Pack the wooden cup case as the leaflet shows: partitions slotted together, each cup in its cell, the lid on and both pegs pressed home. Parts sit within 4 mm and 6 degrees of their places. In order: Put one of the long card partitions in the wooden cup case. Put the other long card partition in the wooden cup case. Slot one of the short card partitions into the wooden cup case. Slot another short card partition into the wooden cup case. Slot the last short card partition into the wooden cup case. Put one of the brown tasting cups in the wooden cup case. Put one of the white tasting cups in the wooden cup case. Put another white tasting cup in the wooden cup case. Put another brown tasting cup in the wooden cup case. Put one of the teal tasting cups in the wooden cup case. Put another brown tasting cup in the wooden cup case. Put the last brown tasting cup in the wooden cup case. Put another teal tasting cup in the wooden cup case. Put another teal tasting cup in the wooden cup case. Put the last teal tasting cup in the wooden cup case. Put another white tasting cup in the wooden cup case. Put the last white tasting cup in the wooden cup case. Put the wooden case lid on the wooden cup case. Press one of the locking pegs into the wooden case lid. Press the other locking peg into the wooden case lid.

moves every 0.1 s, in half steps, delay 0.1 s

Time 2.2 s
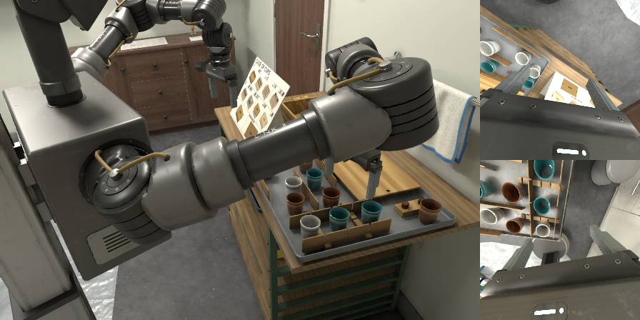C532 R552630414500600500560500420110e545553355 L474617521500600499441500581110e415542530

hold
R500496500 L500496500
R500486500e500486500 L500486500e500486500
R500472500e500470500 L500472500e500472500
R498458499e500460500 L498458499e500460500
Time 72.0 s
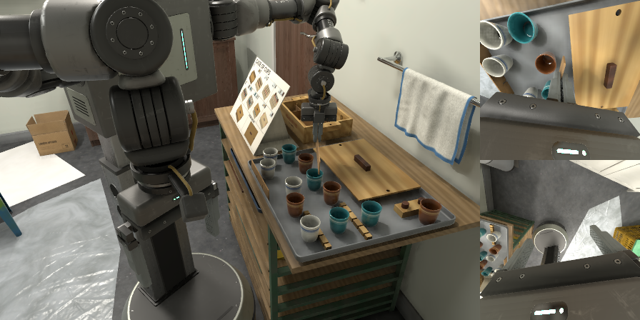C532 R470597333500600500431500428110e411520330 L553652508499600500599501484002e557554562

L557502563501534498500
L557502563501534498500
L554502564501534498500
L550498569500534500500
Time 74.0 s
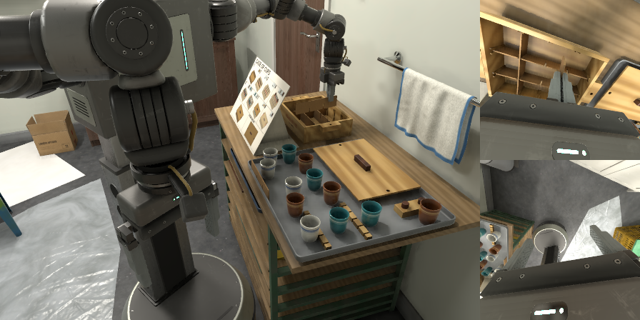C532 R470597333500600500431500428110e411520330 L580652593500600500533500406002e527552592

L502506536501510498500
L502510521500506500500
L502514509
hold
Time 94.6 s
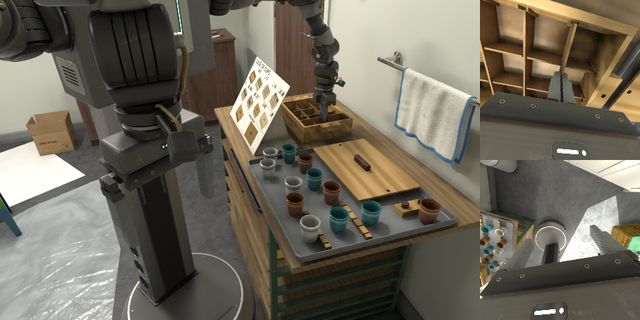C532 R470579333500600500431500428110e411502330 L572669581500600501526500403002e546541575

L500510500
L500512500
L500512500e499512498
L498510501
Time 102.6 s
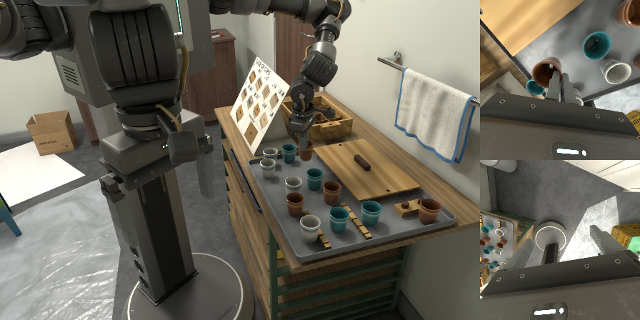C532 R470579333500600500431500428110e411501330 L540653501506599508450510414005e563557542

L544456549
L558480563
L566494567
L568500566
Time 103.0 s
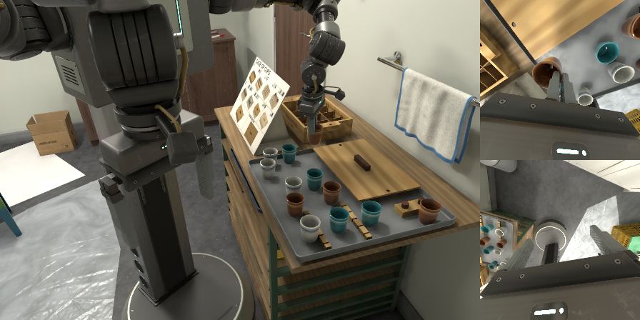C532 R470579333500600500431500428110e411501330 L550645512506599509450511414005e560547555

L568500566
L561500570500500500500
L553502576
L545502582
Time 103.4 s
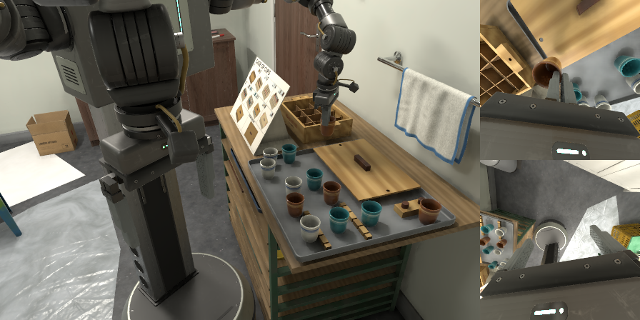C532 R470579333500600500431500428110e411501330 L564645527505599509450510414005e553540568

L537500588
L527498591
L518498593
Re500502500 L510498593e461480539
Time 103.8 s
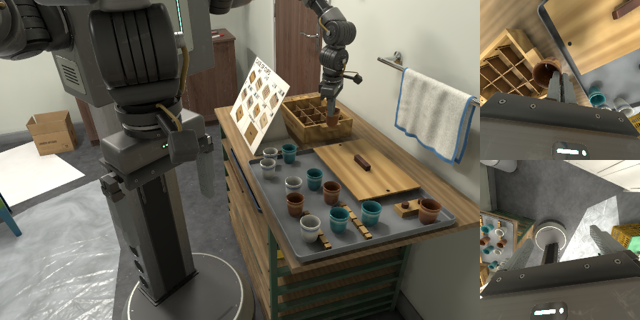C532 R470579333500600500431500427110e411501330 L571646546505599509450510414005e545534577

L504498591e460482536
L502498592
L499498594
L502496592
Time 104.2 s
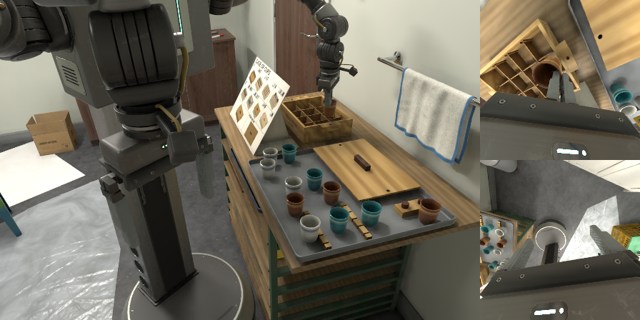C532 R470579333500600500431500427110e411502330 L572645567505599509450510414005e537530585

L500498592
L500498592
L499500596
L499502594e487498509
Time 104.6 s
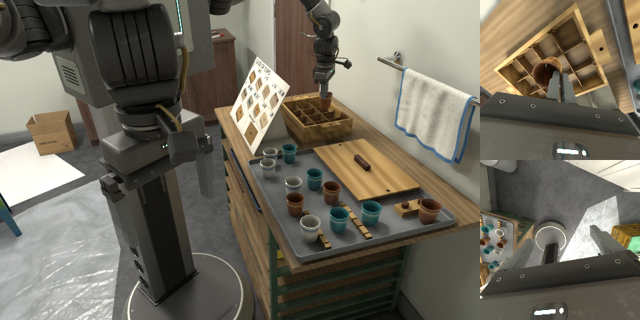C532 R470579333500600500431500428110e411502330 L572645587505599508450510414005e532526588

L499502594e492504506
L499498587e497504503
L498496583e500502500
L498498568e502506499
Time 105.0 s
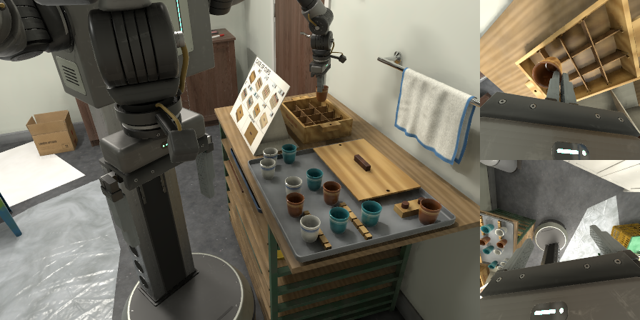C532 R470579333500600500431500427110e411502330 L572646607505600508450510414005e531526589

L500500556
L500504544
L499510533
L499514518
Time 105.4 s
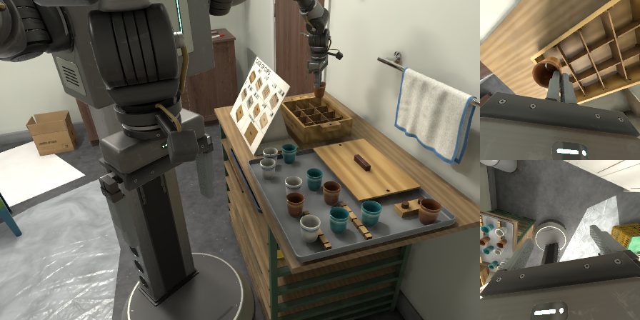C532 R470579333500600500431500428110e411502330 L572646618505599509450510414005e532529588

L500516506
hold
hold
hold
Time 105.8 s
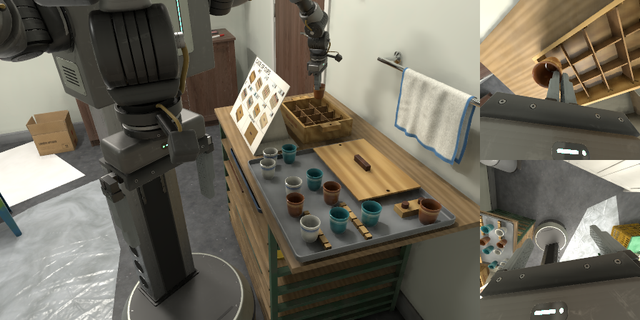C532 R470579333500600500431500428110e411502330 L572649620506599509450510414005e534531587

hold
L498500499
L500506500
L500516500
L501526498e527520479
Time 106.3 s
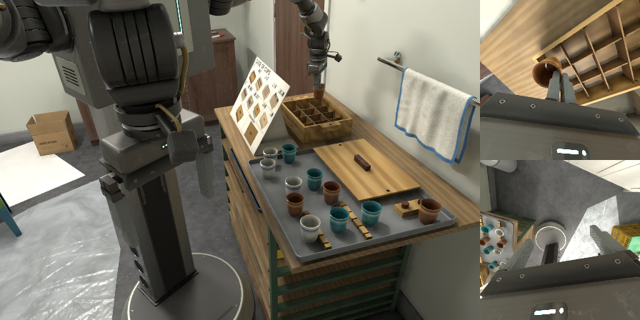C532 R470579333500600500431500428110e411502330 L572649620505599509450510414005e534532587

L500536500
L500542500
L500544500
L498542499
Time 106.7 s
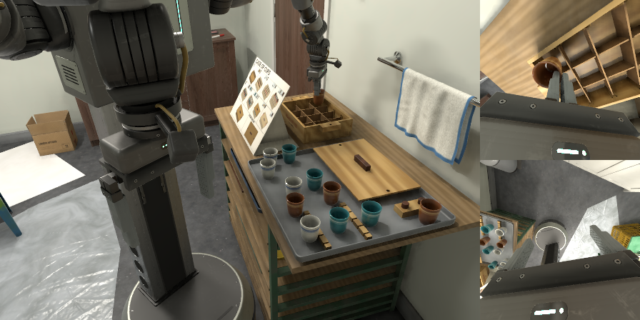C532 R470579333500600500431500428110e411502330 L572657620506599509450510414005e542538580

L498536499
L498528499e500534492
L498518501e496522499
L499510502e498512499
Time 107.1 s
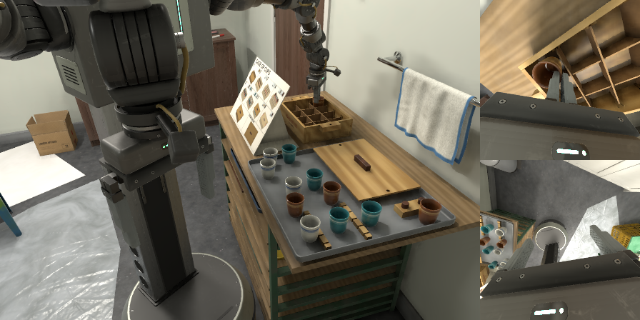C532 R470579333500600500431500428110e411502330 L572665619505599509450510414005e545549575

hold
hold
hold
hold
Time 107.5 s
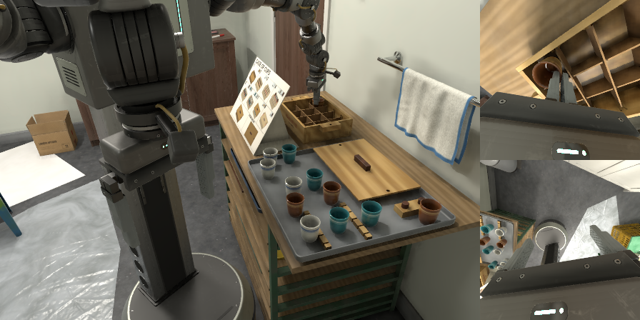C532 R470579333500600500431500427110e411502330 L572666620506599509450510414005e545550575

L500500500
L500502500
L500504500
L498506499
L498506499
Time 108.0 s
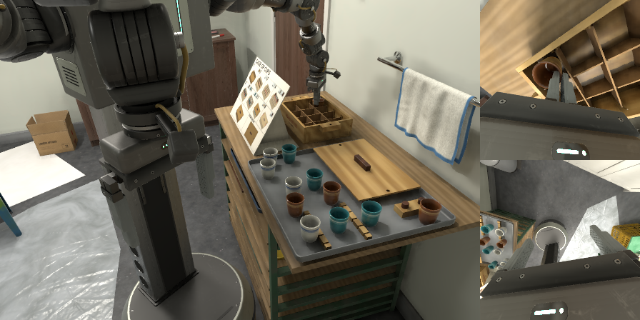C532 R470579333500600500431500427110e411502330 L572667620506599509450510414005e545551575

L498504499e494504505
L498504499e492500506
hold
L501502498
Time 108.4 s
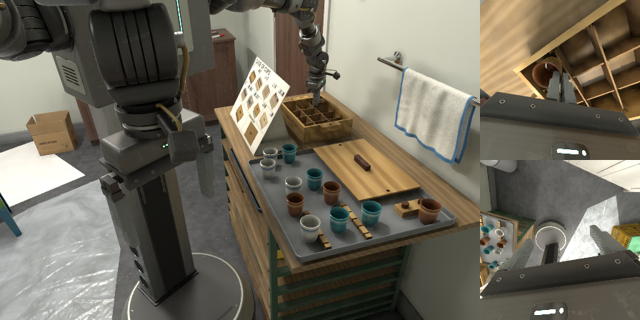C532 R470579333500600500431500428110e411502330 L571668620506599509450510414005e544552576

L500498500
hold
hold
L500500500
